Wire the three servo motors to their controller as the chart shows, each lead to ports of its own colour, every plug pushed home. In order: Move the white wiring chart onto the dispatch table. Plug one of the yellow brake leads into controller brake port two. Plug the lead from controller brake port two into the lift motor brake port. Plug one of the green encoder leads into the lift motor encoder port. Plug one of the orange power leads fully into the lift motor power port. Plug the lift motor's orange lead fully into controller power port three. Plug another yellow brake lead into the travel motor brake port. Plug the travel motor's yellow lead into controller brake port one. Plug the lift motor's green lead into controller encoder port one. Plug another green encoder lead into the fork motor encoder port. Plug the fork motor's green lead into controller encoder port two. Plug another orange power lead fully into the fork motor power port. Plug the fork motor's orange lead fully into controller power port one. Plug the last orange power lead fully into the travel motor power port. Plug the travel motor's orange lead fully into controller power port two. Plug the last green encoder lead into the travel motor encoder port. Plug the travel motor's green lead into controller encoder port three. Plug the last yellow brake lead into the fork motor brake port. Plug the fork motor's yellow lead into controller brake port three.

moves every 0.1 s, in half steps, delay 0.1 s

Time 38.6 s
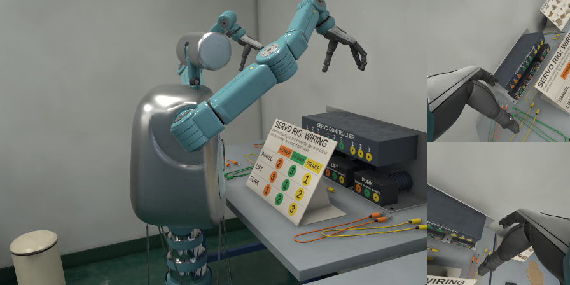C516 R601549607500600500600500501096t515488623i521606624m504606625e540536554 L537553701500600500400500499096t515512623i521394624m504394625e468553731

hold
R497492501e504504506 L498494499
R497476501e507504514 L496478500e488474497
R496462500e503496521 L496462500e482454496
R498454499e497486525 L498456499e482444496
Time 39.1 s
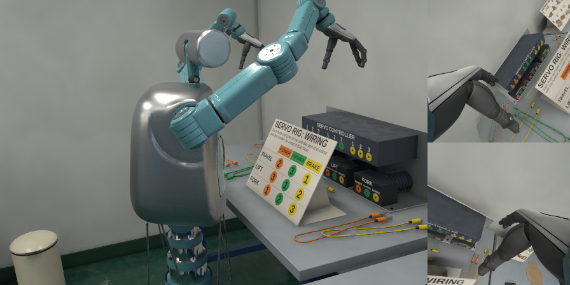C516 R600545607500600500600500501096t515488623i521606624m504606625e540536556 L537550701500600500400500499096t515512623i521394624m504394625e467551731

R501460498e493484528 L502458501e486446496
R504474500e494490526 L504470500e490460498
R505492503e499504521 L504488500e495480497
Re499508511
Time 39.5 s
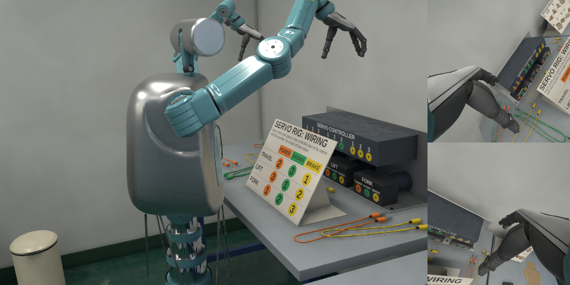C516 R600538607500600500600500501096t515488623i521606624m504606625e539533561 L537542701500600500400500499096t515512623i521394624m504394625e464539730

L502500501
hold
hold
R500500500
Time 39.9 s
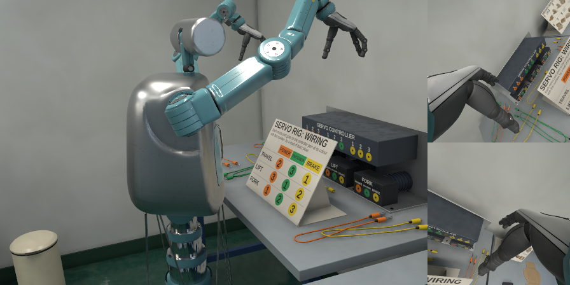C516 R600538607500600500600500501096t515488623i521606624m504606625e539534563 L537543701500600500400500500096t515512623i521394624m504394625e463539730

L504506502500502500500
L515520505502510501500
L531538508506518501500
L547560513508526502500e542548520
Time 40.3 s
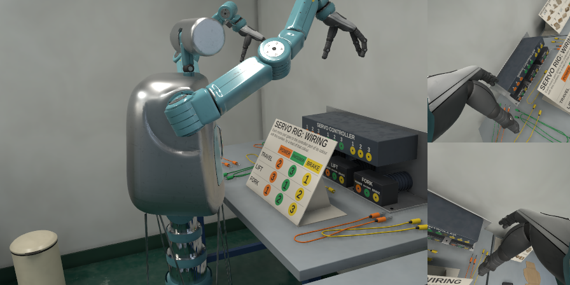C516 R600538607500600500600500501096t515488623i521606624m504606625e539534563 L539545702500600501400500504096t515512623i521394624m504394625e464540730

L558582512511534501500e553568523
L565600508512542499500e559582519
L565614502512546497500e559596517
Re500498500 L563624492513548495500e555608506
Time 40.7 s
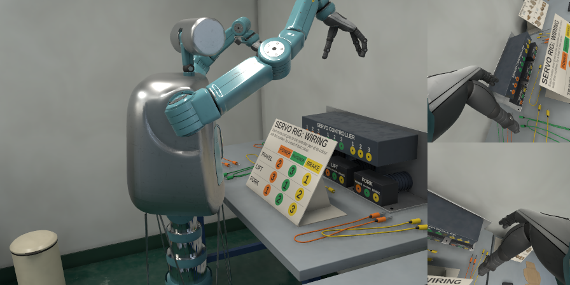C516 R601538607500600500600500501096t515488623i521606624m504606625e539534563 L552564704501600509405498530096t515512623i521394624m504394625e474553734

L559626484512546493500e548608496
L550624479511542492500e536610488
L540612472509538491500e528602482
L530598470508534493500e521588479
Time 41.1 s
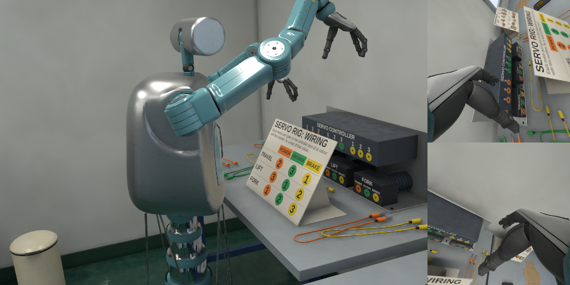C516 R601538607500600500600500500096t515488623i521606624m504606625e539534563 L564590701510598515419499559096t515512623i521394624m504394625e484576734

L521576475506526492500e512570479
L512554479505518494500e506550483
L506530487502510496500e502528490
L503510495501504498500e500510496
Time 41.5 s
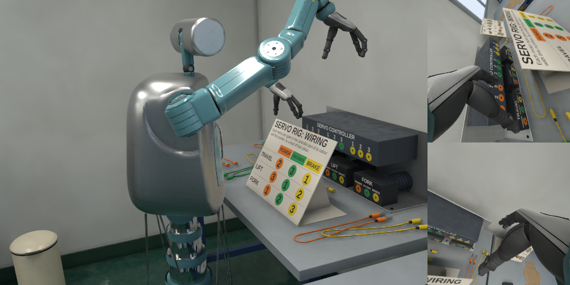C516 R601538607500600500600500501096t515488623i521606624m504606625e539534563 L568605696517597517431500572096t515512623i521394624m504394625e487591730

hold
hold
hold
B500500501
B500499506
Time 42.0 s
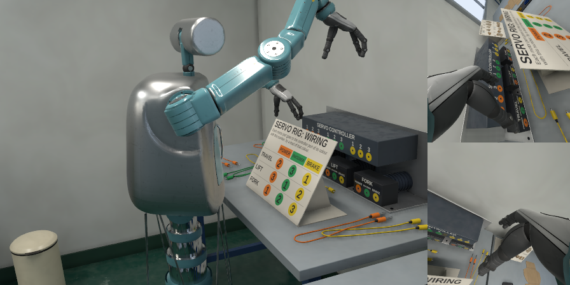C516 R601538607500600500600500501096t515488623i521606624m504606625e539534563 L568605696518597517431500573096t515512623i521394624m504394625e487593730

B499497516
B499494527
B499492537
B499490546
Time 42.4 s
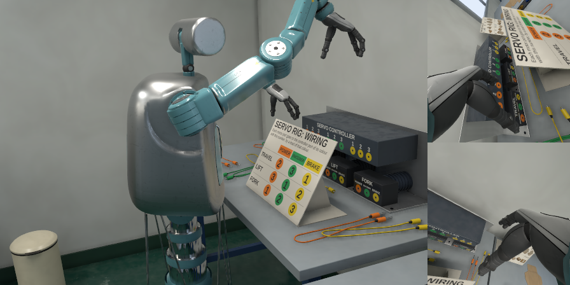C516 R600538612500600500600500505096t515488623i521606624m504606625e541534565 L563605699517597518428500570096t515512623i521394624m504394625e481593729

B499488555
B498487562
B498486568
B498485573
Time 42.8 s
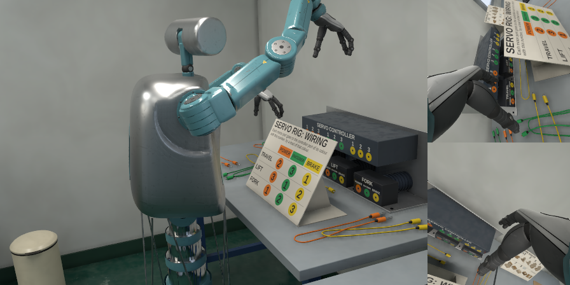C516 R596538630500600500598500521096t515488623i521606624m504606625e545534574 L546605710514597520418500557096t515512623i521394624m504394625e460593726

B499484577
B499483579
L500500500 B498483579
B498484578
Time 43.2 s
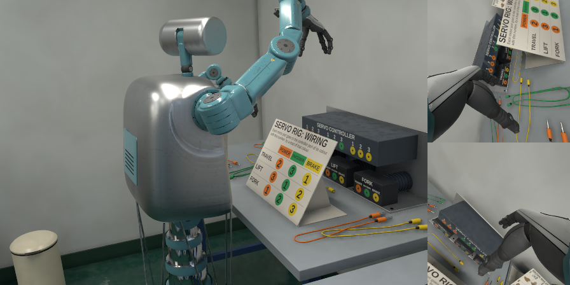C516 R585538654500600500590500543096t515488623i521606624m504606625e548534587 L518605720509597523407500537096t515512623i521394624m504394625e430593716

B498485576
B499485572
B499486566
B499487559
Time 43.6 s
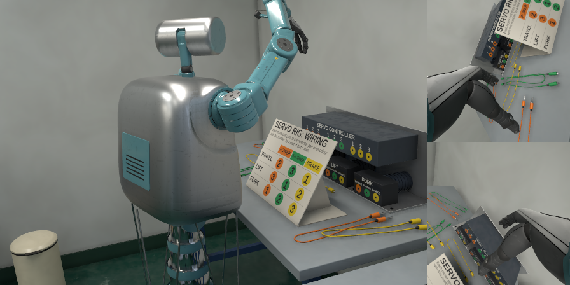C516 R568538674500600500578500563096t515488623i521606624m504606625e548534601 L488605723504597524401500514096t515512623i521394624m504394625e404593700

B498489552
B498491544
B499493534
B500495524
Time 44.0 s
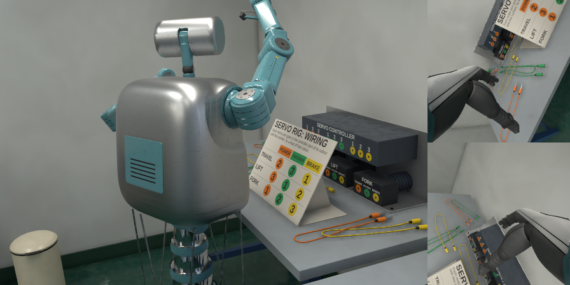C516 R554538686500600500567500574096t515488623i521606624m504606625e546534611 L467605721500597525400500498096t515512623i521394624m504394625e388593684

B500498513
hold
hold
hold
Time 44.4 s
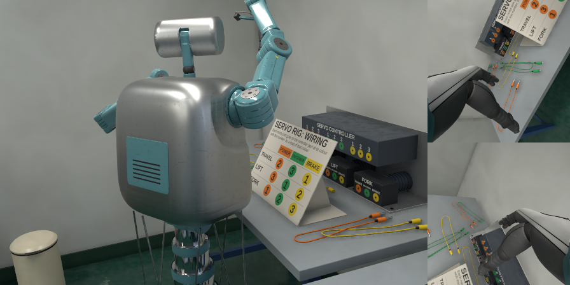C516 R550538689500600500563500577096t515488623i521606624m504606625e545534614 L461605720498597525400500493096t515512623i521394624m504394625e384593680

hold
E494500
E474498
E443496
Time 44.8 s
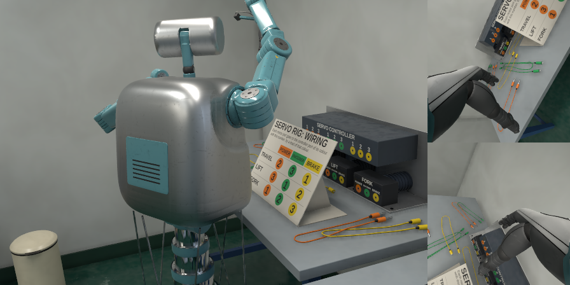C516 R550538689500600500563500577096t515488623i521606624m504606625e545534613 L461605720498597525400500493096t515512623i521394624m504394625e384593680

E409493
E381492
E364491
E359490
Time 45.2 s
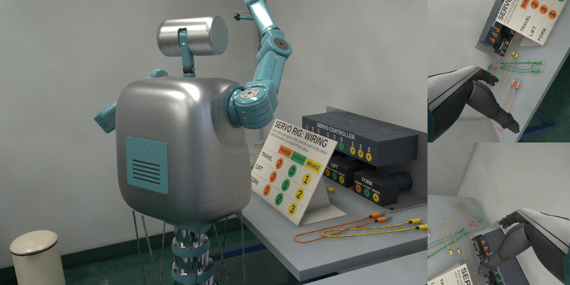C516 R550538689500600500563500577096t515488623i521606624m504606625e545534613 L461605720498597525400500493096t515512623i521394624m504394625e384593680

E367491
E389492
E421494
hold
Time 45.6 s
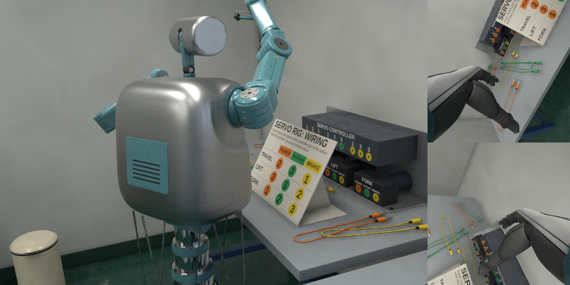C516 R550538689500600500563500577096t515488623i521606624m504606625e545534613 L461605720498597525400500493096t515512623i521394624m504394625e384593680

hold
hold
hold
hold
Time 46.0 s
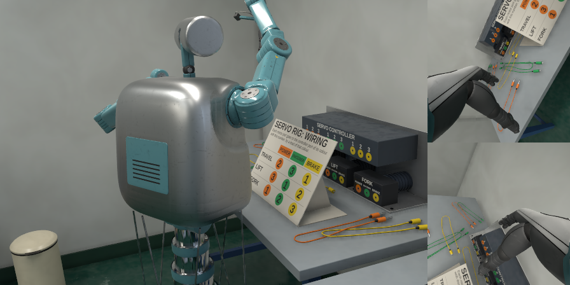C516 R550538689500600500563500577096t515488623i521606624m504606625e545534613 L461605720498597525400500493096t515512623i521394624m504394625e384593680

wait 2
R518512480497504503500t500504501i500496501m500496500e536510491
R538528456494510507500t500510501i500490501m500490500e571522481
R557542439490514508500t500511501i500488501m500488500e589526468
R564546430487516509500t500513500i500488500m500488500e590522455
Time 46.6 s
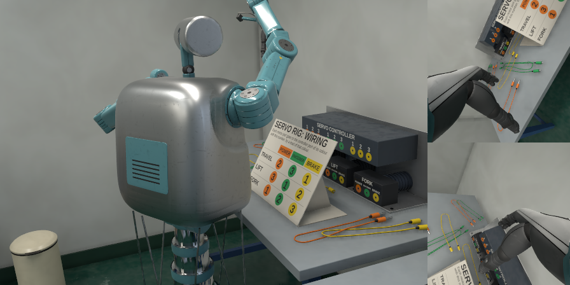C516 R553540685498600498566502575093t515493624i521600626m504602625e553537612 L461605720498597525400500493096t515512623i521394624m504394625e384593680

R565550424487516511500t500512500i500489500m500488500e591518443
R563552424488516513500t500512500i500489500m500488500e588514432
R563554424488518515500t500513500i500489500m500488500e576508431
R561556425488518515500t500511500i500489500m500488500e567504425
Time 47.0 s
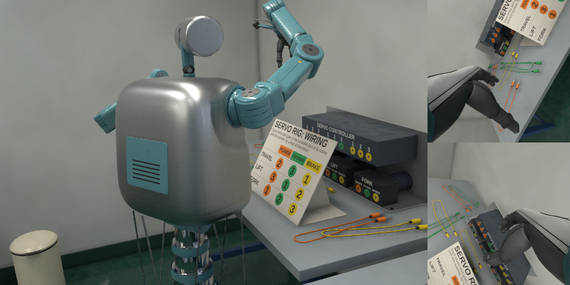C516 R567551670490599491573513567061t515508624i521584626m504585625e572541600 L461605720499597525400500493096t515512623i521394624m504394625e384593680

R559560426488520515500t500499500i500499500m500499500e560506423
R555560425488520515500t501512498i500491498m500495499e552504421
R548566426487520517500t500501500i500497500m500497500e544504420
R542572428489522520500t500503500i500497500m500495500e537504421
